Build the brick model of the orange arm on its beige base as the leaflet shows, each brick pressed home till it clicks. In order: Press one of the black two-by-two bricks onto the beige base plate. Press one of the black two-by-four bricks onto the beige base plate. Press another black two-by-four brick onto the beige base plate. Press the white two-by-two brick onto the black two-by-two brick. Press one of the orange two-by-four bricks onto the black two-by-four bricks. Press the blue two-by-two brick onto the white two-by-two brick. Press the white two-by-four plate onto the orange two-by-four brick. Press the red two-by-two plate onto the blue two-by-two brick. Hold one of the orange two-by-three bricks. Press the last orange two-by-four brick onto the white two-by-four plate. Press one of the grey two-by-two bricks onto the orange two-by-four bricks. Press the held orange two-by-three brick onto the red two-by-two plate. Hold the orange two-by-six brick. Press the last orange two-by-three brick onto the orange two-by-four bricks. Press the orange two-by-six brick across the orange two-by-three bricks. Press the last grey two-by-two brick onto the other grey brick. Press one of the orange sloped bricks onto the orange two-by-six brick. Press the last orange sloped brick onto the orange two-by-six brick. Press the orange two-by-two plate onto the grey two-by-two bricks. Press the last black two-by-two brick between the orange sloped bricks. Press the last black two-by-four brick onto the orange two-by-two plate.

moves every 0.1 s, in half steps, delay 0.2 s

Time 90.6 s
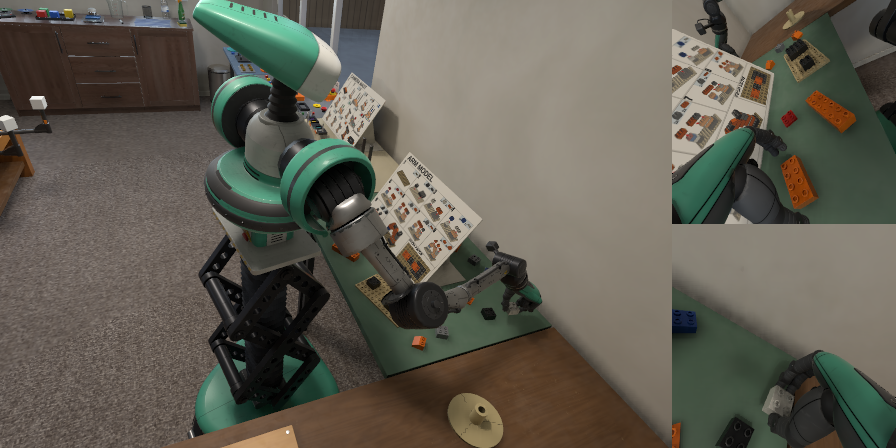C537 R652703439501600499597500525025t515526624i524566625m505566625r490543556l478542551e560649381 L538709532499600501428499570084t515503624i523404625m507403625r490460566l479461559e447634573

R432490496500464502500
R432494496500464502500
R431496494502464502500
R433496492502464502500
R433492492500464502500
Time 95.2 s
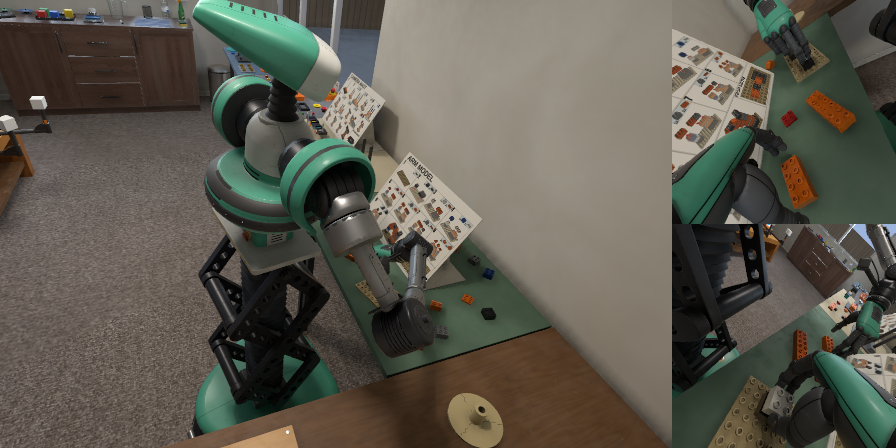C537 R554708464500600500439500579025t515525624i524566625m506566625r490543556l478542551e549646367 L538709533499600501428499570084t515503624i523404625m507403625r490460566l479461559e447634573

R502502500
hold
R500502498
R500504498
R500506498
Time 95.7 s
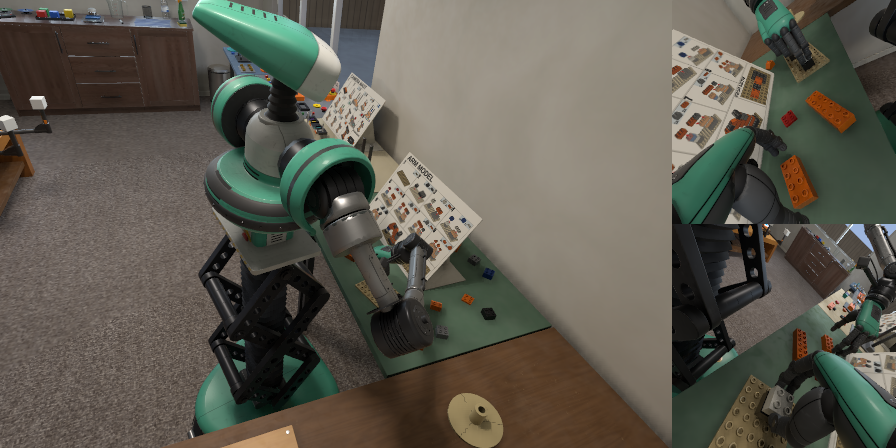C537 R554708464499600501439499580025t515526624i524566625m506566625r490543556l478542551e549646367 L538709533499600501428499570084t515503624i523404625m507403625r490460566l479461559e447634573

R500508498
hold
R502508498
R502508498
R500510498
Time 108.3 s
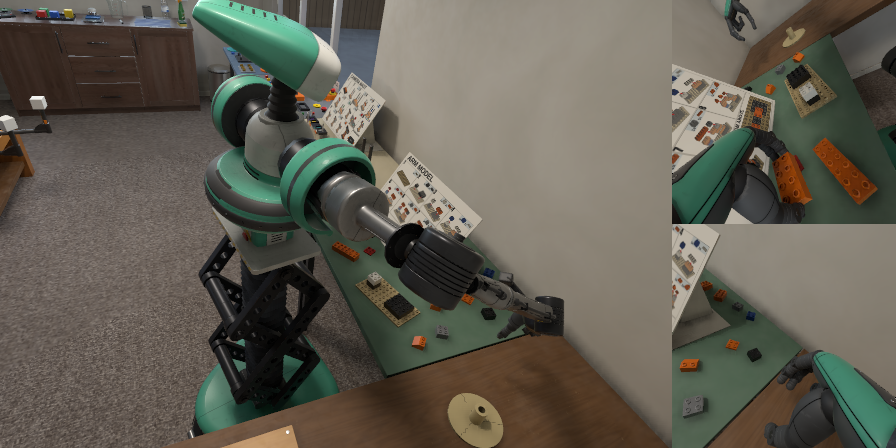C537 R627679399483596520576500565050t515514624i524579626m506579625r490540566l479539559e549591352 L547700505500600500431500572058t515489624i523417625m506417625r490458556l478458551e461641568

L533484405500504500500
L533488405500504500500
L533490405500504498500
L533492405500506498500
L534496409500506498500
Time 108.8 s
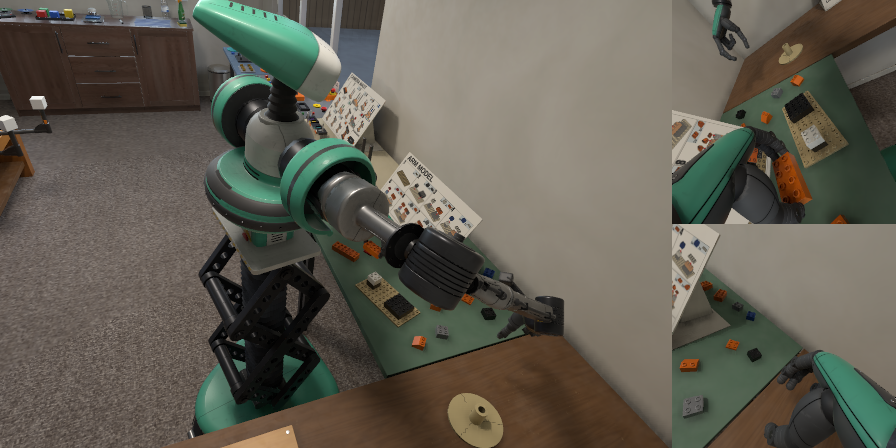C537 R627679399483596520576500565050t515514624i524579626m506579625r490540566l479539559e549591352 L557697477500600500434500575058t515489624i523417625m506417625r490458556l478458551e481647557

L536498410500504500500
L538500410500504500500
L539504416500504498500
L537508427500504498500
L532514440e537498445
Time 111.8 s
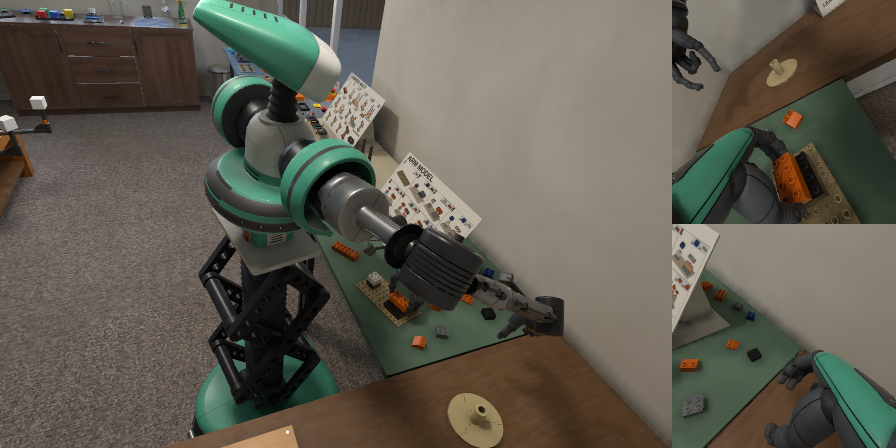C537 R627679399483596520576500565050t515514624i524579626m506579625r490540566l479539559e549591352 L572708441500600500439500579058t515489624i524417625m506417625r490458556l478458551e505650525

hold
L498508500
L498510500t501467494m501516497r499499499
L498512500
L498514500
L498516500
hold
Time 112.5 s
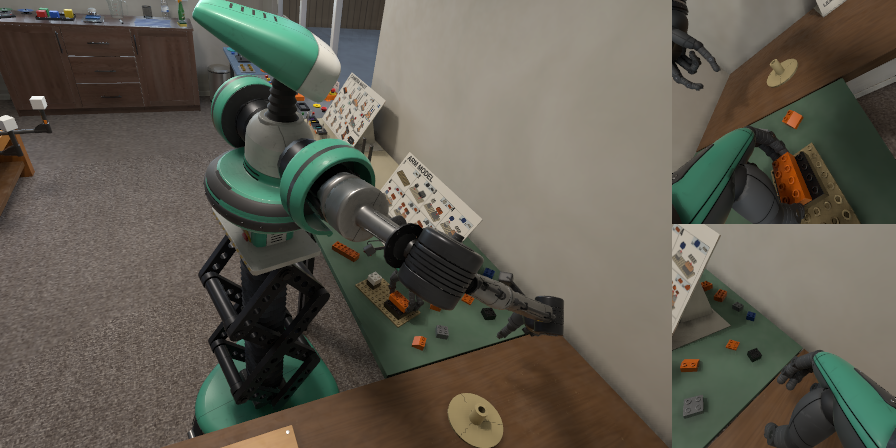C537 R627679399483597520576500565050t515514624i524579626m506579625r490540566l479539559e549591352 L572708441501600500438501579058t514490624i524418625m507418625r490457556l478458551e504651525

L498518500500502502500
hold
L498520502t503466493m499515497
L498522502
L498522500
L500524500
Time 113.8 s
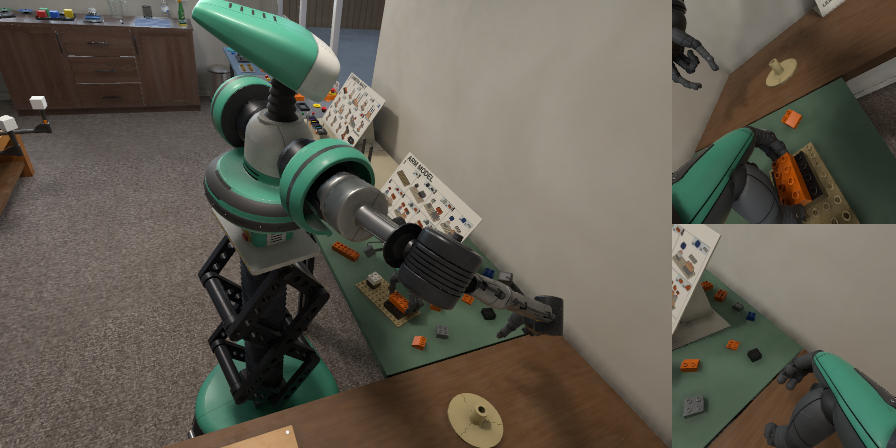C537 R627679399483597520576500565050t515514624i524579626m506579625r490540566l479539559e549591352 L573709441501600500439501579058t514491624i523419625m506419624r490457556l478458551e504651525

L498530502
hold
hold
hold
L497520503
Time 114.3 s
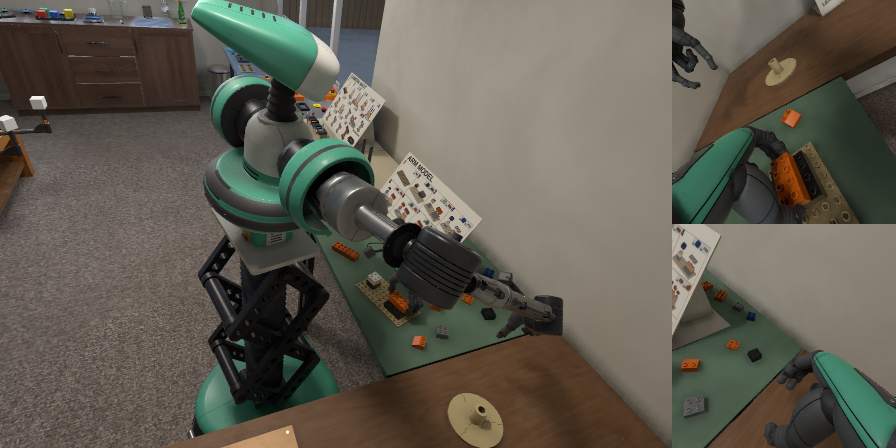C537 R627679399483597520576500565050t515514624i524579626m506579625r490540566l479539559e549591352 L573710441501600500439501579058t514492624i523419625m506419624r490457556l478458551e504651524

L497514503e499498504
L498510502
L498506502
hold
L498506502
hold
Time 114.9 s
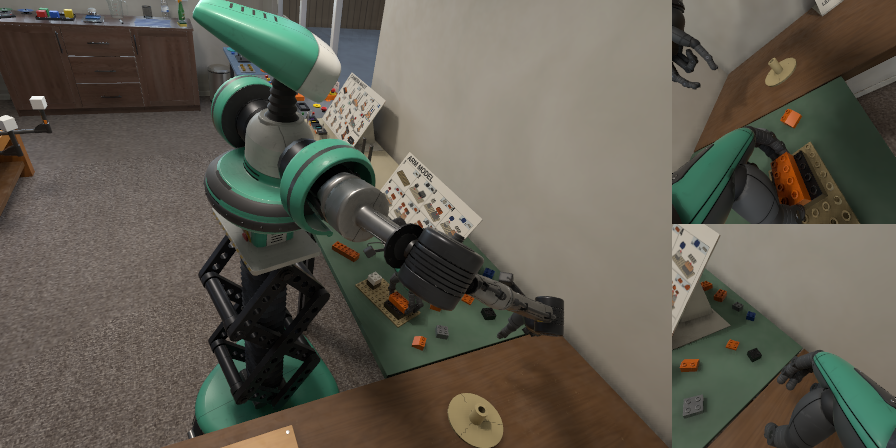C537 R627679399483596520576500565050t515514624i524579626m506579625r490540566l479539559e549591352 L573710441501600500439501579058t514491624i524419625m507418625r490457556l478458551e505650525

hold
L500500500500500500500
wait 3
Lt501479498i499510499m500509499
Lt500496500i500502500m500502500
Lt500501500i500499500m500499500
Lt500501500i500498500m500499500
Lt500501500i500498500m500498500
Lt500502500i500498500m500498500
Lt500506500i500494500m500492500r500501502l500501502
Lt501508500i500490500m500489500r500501504l501502503
Lm500492500r501503505l501502505
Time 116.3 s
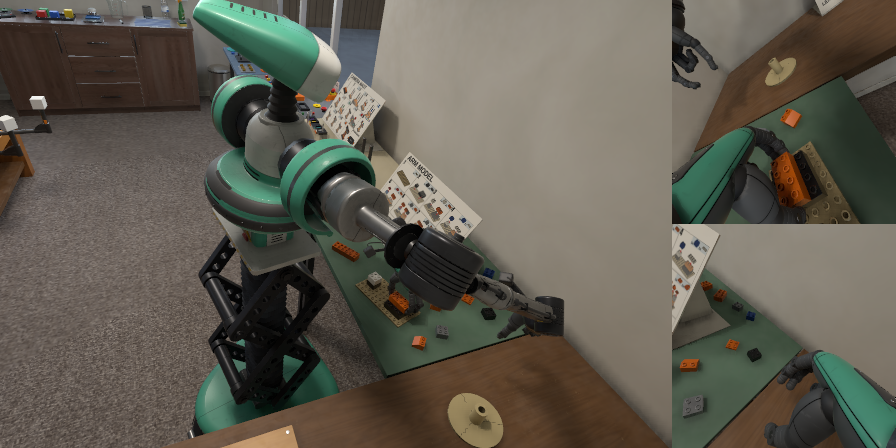C537 R627679399483596520576500565050t515514624i524579626m506579625r490540566l479539559e549591352 L573710441501600500439500579068t514496624i524414625m507413625r490458556l478459551e505650525

Lt500502500r500501506l500501503
Lr500500504l500500502
Lr500499503l500500502
Lr500500502
Lr500500502l500500502
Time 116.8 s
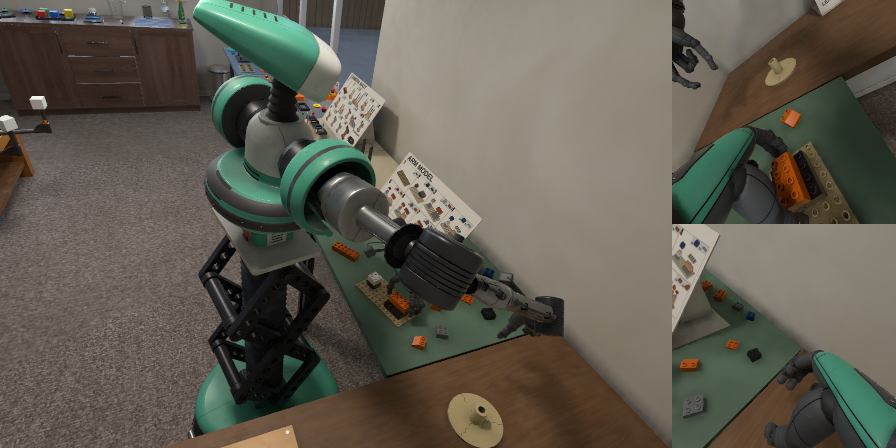C537 R627679399483596520576500565050t515514624i524579626m506579625r490540566l479539559e549591352 L573710441501600500439501579081t515501624i524406625m507406625r490459564l478461557e505650525

hold
Lr500500501l501500501
Ll501500501
L500498500
L500494502
L501486504
L500474502
L499462504
L494454511500498500500
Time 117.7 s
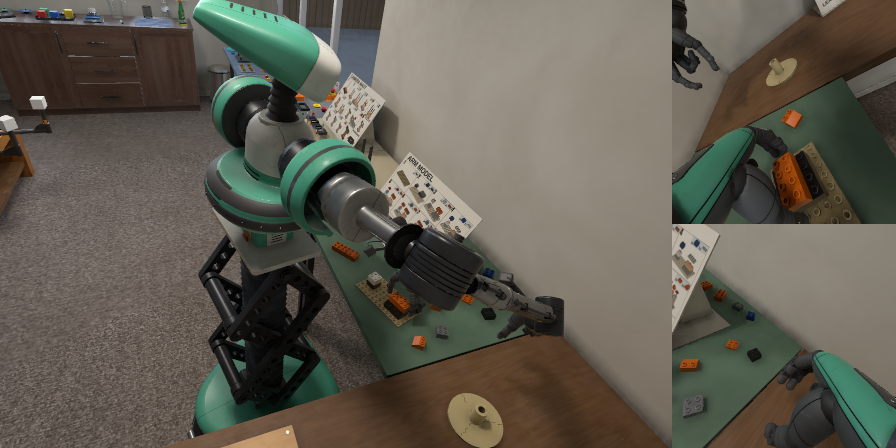C537 R627679399483596520576500565050t515514624i524579626m506579625r490540566l479539559e549591352 L573708441501600500439501579081t515501624i524406625m507406625r490459566l479461559e505650526

L488452521500496500500
L476456532500494502500
L467460546500492502500
L458462560500490500500
L450464572500490500500
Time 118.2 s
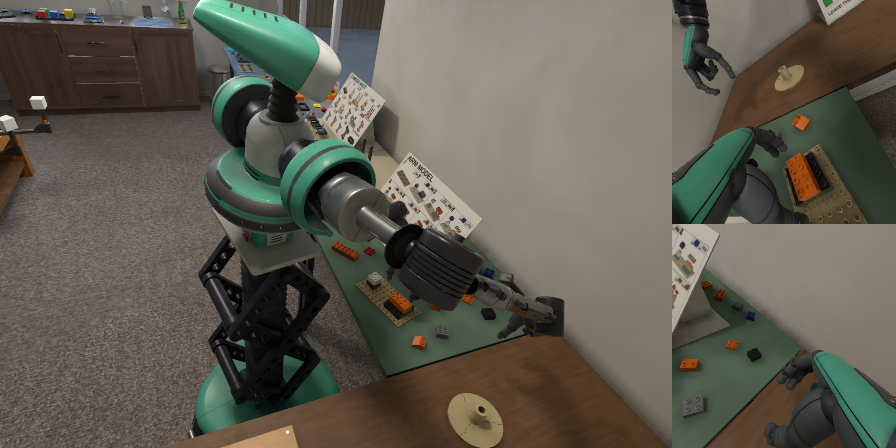C537 R627679399483596520576500565050t515514624i524579626m506579625r490540566l479539559e549591352 L568695448501600500436501576081t515501624i524406625m507406625r490459566l479461559e502648535

L446470583500488502500e447488577
L443476588500486502500
L443478586500486502500
L442476584500488502500
L443476586500488502500
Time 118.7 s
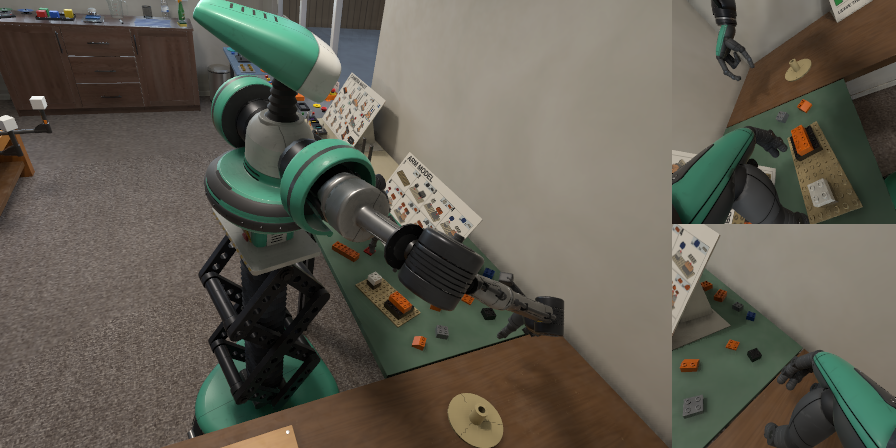C537 R627679399483596520576500565050t515514624i524579626m506579625r490540566l479539559e549591352 L554687470501600499427501568081t515501624i524406625m507406625r490459566l479461559e486645556

L443474586501488504500
L444472584501486504500
L446470581502486502500
L441472580502486502500e404448541
L439478579500486502500
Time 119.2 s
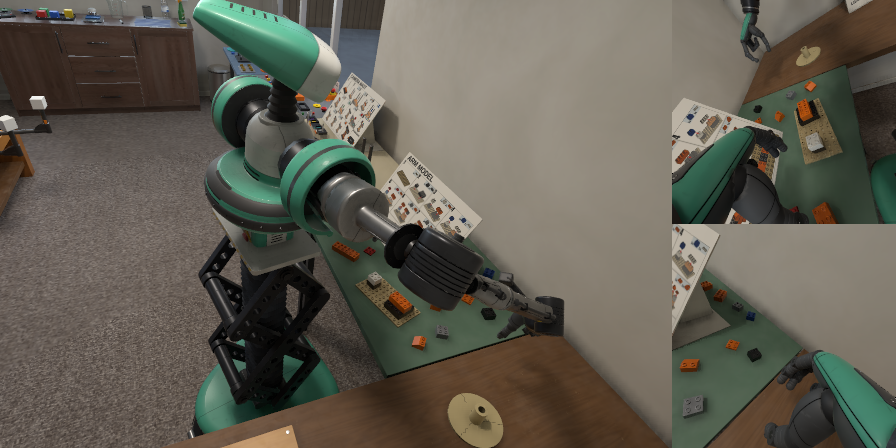C537 R627679399483596520576500565050t515514624i524579626m506579625r490540566l479539559e549591352 L539679493501600500419500559081t515501624i524406625m507406625r490459566l479461559e463637571

L442484574500488502500
L463494547500492502500
L487498517
hold
hold
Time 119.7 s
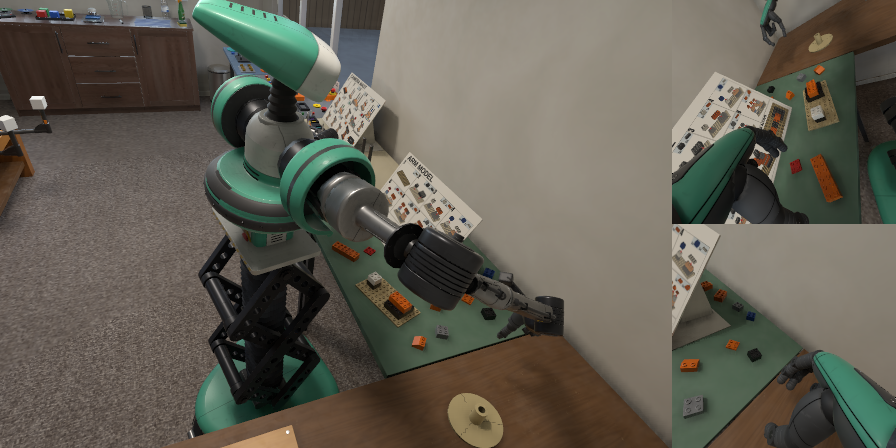C537 R627679399483596520576500565050t515514624i524579626m506579625r490540566l479539559e549591352 L527676507500600500414500551081t515501624i524406625m507406625r490459566l479461559e443626575

hold
hold
B500500502
B500500505
B500500508
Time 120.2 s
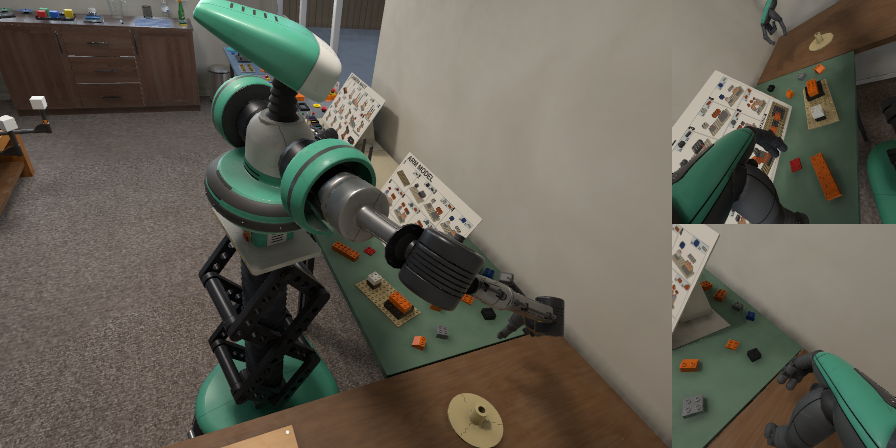C537 R627679399483596520576500565050t515514624i524579626m506579625r490540566l479539559e549591352 L528676507500600501414500551081t515501624i524406625m507406625r490459566l479461559e443626575

B500500510
B500500512
B500500514
B500500516
B500500516
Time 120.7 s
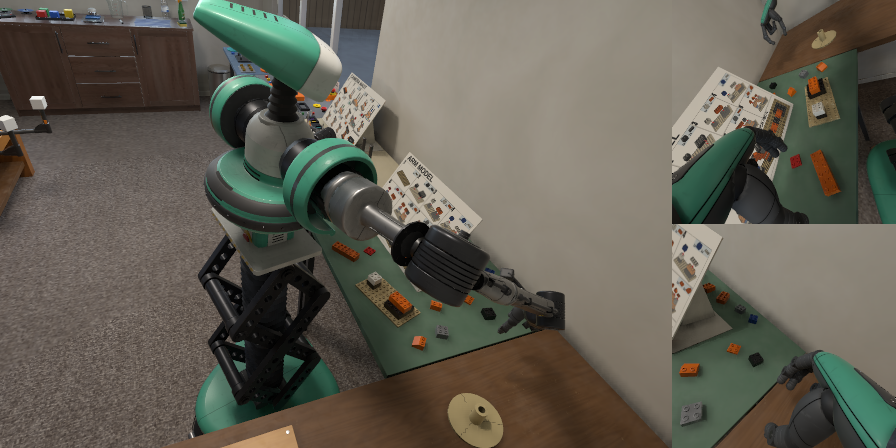C537 R629679405482596519573500568050t515514624i524579626m506579625r490540566l479539559e553591355 L525676509500600501412500548081t515501624i524406625m507406625r490459566l479461559e438626574

B500500516
B500500516
B500500516
B500500515
B500500513
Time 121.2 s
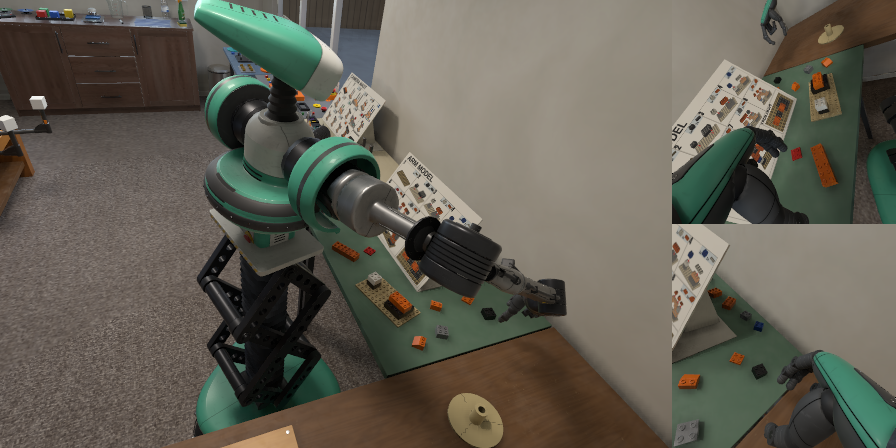C537 R632679415481596518569500572050t515514624i524579626m506579625r490540566l479539559e559591360 L522676512500600501409500542081t515501624i524406625m507406625r490459566l479461559e431626571

B500500510
B500500507
B500500505
hold
hold
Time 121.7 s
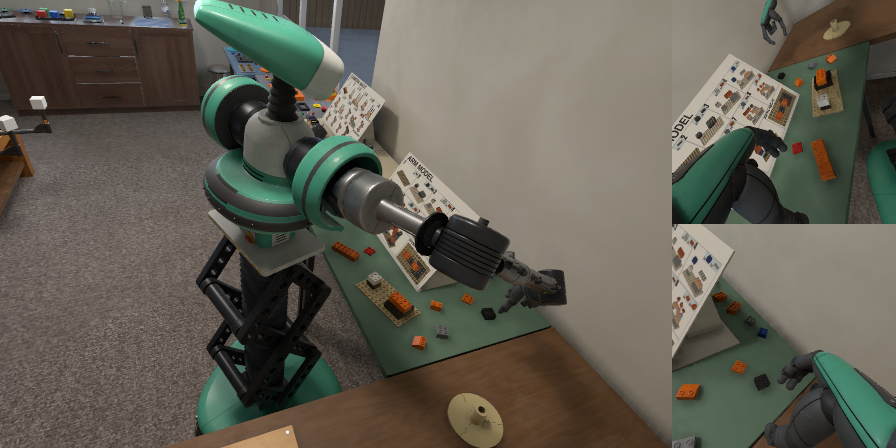C537 R634679420480596517567501575050t515514624i524579626m506579625r490540566l479539559e563591363 L520676514500600501408500539081t515501624i524406625m507406625r490459566l479461559e427626570

hold
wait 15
R504506511
R508512527500498498500
R515520542498494498500
R524524554497494497500
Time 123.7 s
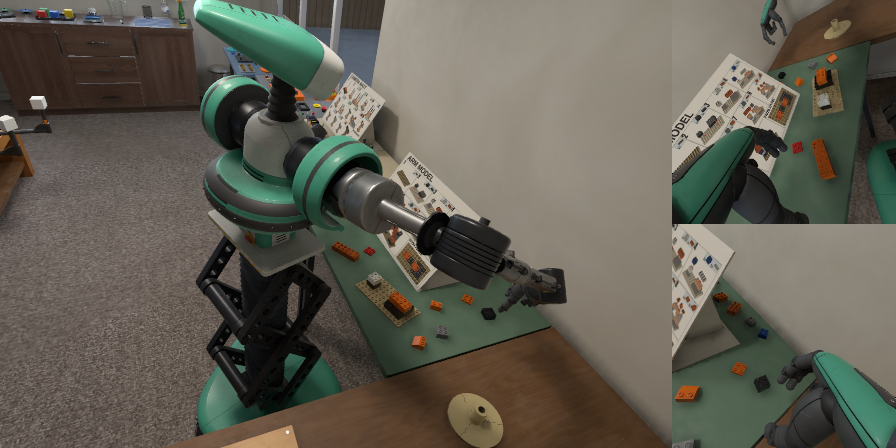C537 R635681423480597517566500575050t515514624i524579626m506579625r490540566l479539559e564593363 L520676514500600501408500539081t515501624i524406625m507406625r490459566l479461559e427626570

R531534569497492497500
R534540581497492495500
R533544587497492495500
R531540589497490495500
R532540591496490493500
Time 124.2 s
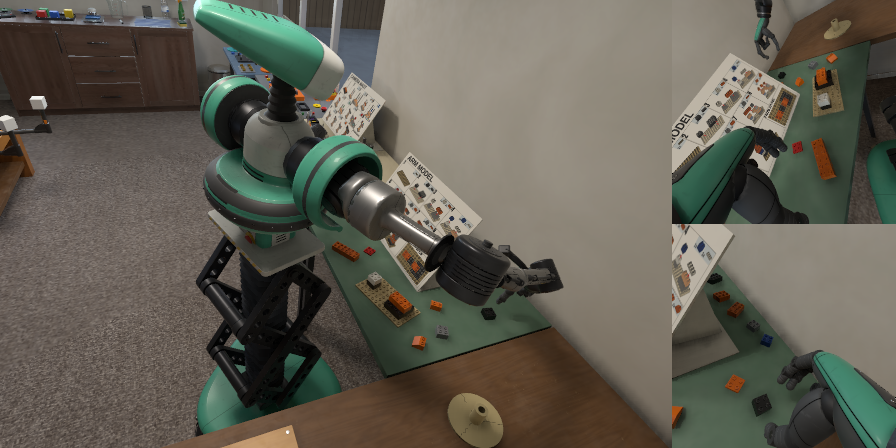C537 R642689439482597513561501579050t515514624i524579626m506579625r490540566l479539559e573614372 L520676514500600501408500539081t515501624i524406625m507406625r490459566l479461559e427626570

R534540591496492493500
R531538585497492495500
R529536578499494494500
R527534570499494494500
R526530564
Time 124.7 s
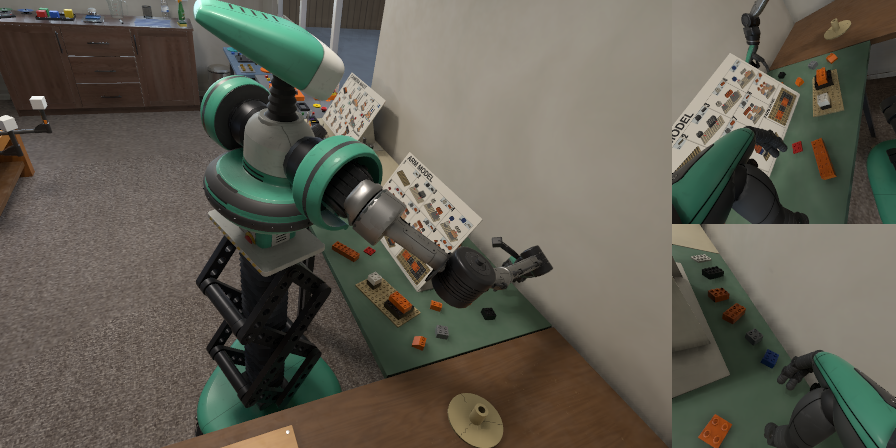C537 R650700463484598509554501584050t515514624i524579626m506579625r490540566l479539559e580632393 L520676514500600501408500539081t515501624i524406625m507406625r490459566l479461559e427626570

R520524557499498496500
R514518548
R509512543
R506508540
R501504533
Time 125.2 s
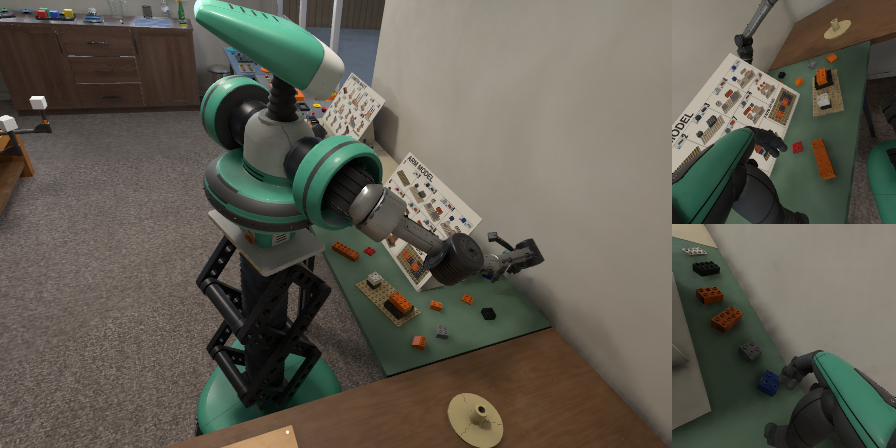C537 R656707478486599508552500585050t515514624i524579626m506579625r490540566l479539559e583637413 L520676514500600501408500539081t515501624i524406625m507406625r490459566l479461559e427626570

R499500525
R499500516
R501500512
hold
R500498502
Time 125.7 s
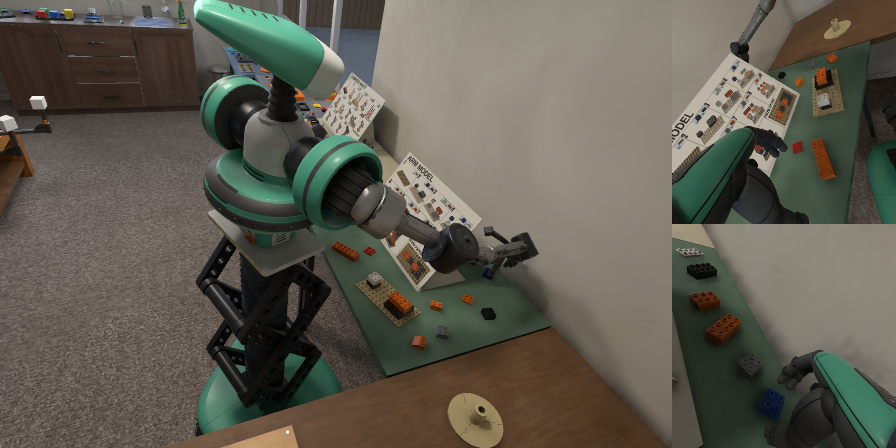C537 R656708486487599508552500585050t515514624i524579626m506579625r490540566l479539559e583637419 L520676514500600501408500539081t515501624i524406625m507406625r490459566l479461559e427626570

hold
hold
hold
R500502500
R500508498
R500510498
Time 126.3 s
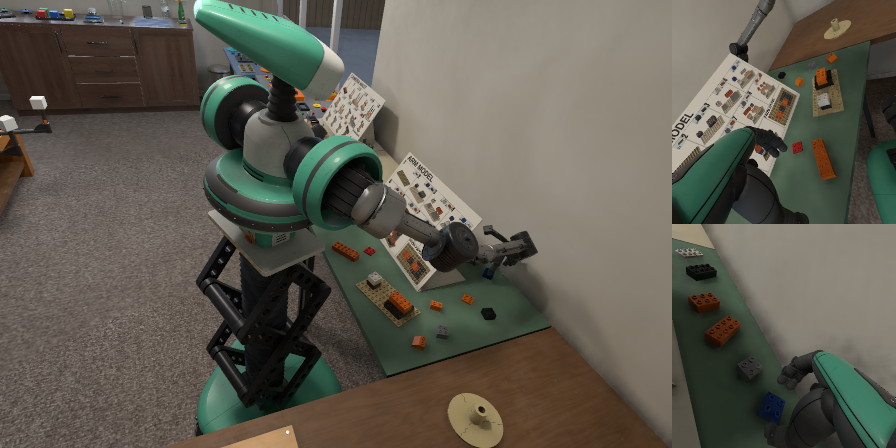C537 R656708486487599508552500585050t515514624i524579626m506579625r490540566l479539559e583637420 L520676514500600501408500539081t515501624i524406625m507406625r490459566l479461559e427626570

R500512500
R500512500
R500512500
R498512500
R498510500
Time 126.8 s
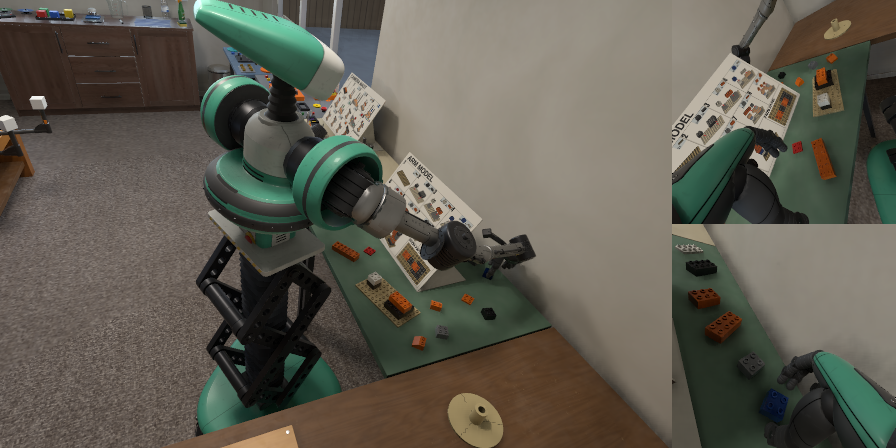C537 R656712486487599508552500585050t515514624i524579626m506579625r490540566l479539559e582638422 L520676514500600501408500539081t515501624i524406625m507406625r490459566l479461559e427626570

R500512500
R502512500500502500500
R502510502
R500508502
R500504500
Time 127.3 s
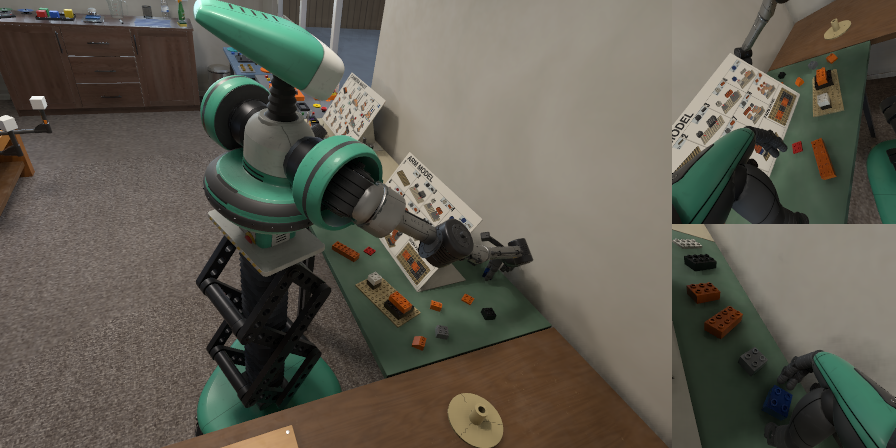C537 R656715486487599509553500585050t515514624i524579626m506579625r490540566l479539559e582639425 L520676514500600501408500539081t515501624i524406625m507406625r490459566l479461559e427626570

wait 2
Rt500502500i500498500m500498500
Rt500505500i500495500m500495500
Rt500505500i500495500m500495500
Rt500505500i500494500m500495500
Rt500504500i500494500m500495500
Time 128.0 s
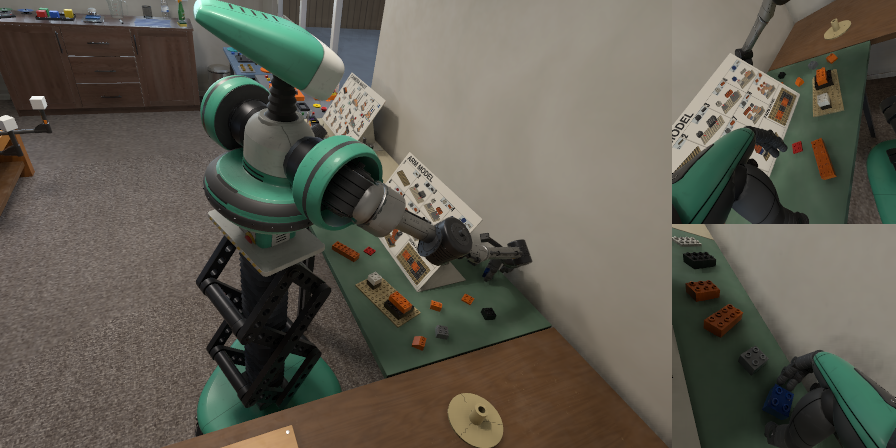C537 R656715486487599508553500585044t515517624i524576626m506576625r490540566l479539559e582639426 L520676514500600501408500539081t515501624i524406625m507406625r490459566l479461559e427626570

Rt500504500i500494500m500495500
Rt500504500i500494500m500495500
Rt500504500i500494500m500495500
Rt500504500i500494500m500495500
Rt500502499i499497499m500499499
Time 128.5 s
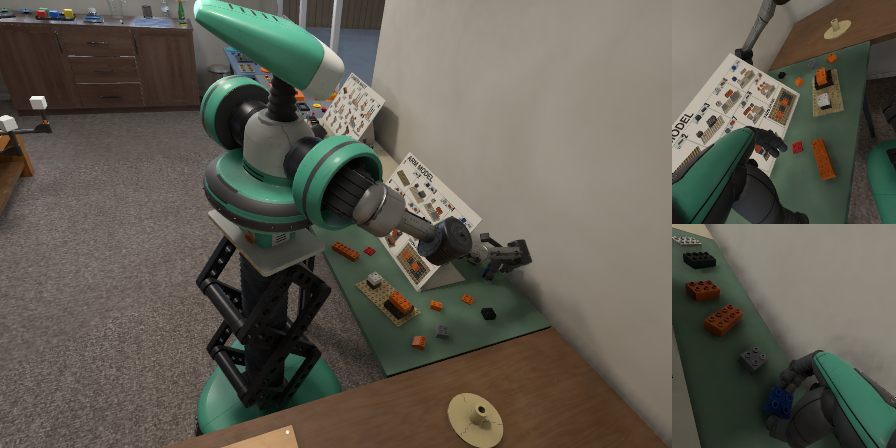C537 R657715486487599508553500585030t515522624i524567626m506568625r490540566l479539559e582639426 L520676514500600501408500539081t515501624i524406625m507406625r490459566l479461559e427626570

Rt501515496i498493497m500494497r500501498l500500499
Rt503527492i498488496m500489495r500500497l500500497
Rt503532490i498485495m500486495r500500497
Rt503530490r500500497l501500497
Rt503530490i498483495r500500497
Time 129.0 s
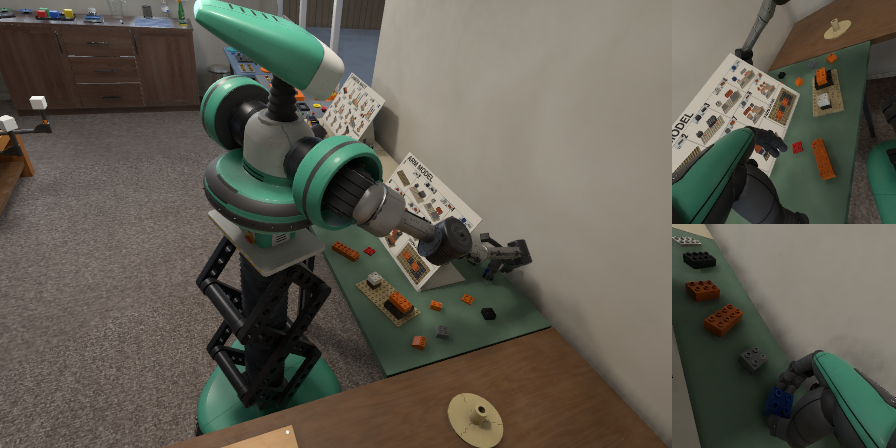C537 R657716486487599508553500585026t515525624i524565625m507566625r490540563l479539557e582639426 L520676514500600501408500539081t515501624i524406625m507406625r490459566l479461559e427626570

Rm499486494r500500497l501501498
Rr500500497l500500498
hold
R500496500i497484494r500501497l500500498
R500490500
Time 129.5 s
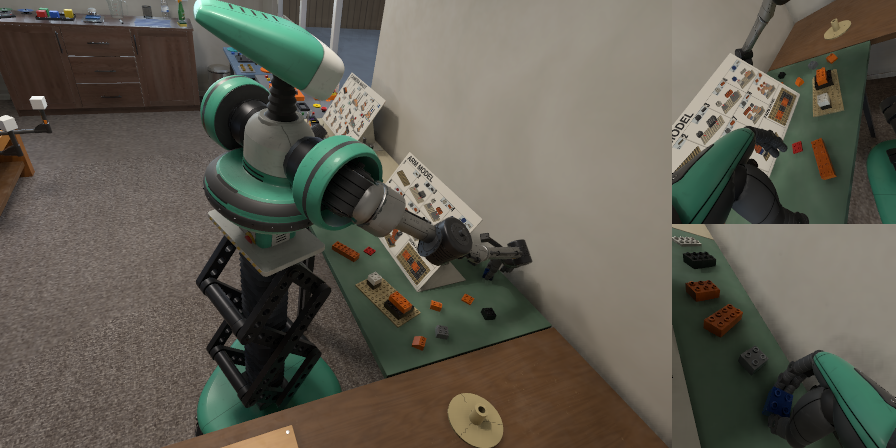C537 R656715486487599508553500585026t515524624i525564626m507566625r490540559l479540553e582639426 L520676514500600501408500539081t515501624i524406625m507406625r490459566l479461559e427626570

R500484498
R499482494t504531489r500501499l500501499
R497480488e507490468
R500478480
R499478467t505531489r499501499l500501499
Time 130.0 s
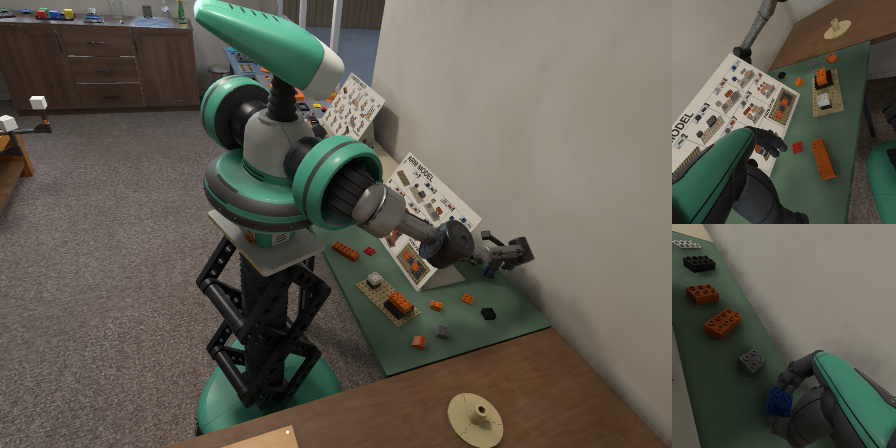C537 R656712485487599508553500585026t514524624i525564625m507566625r490541557l479541551e583638421 L520676514500600501408500539081t515501624i524406625m507406625r490459566l479461559e427626570

R492480455
R487478439
R482480426500498500500
R471482422500494500500
R460482427500490502500
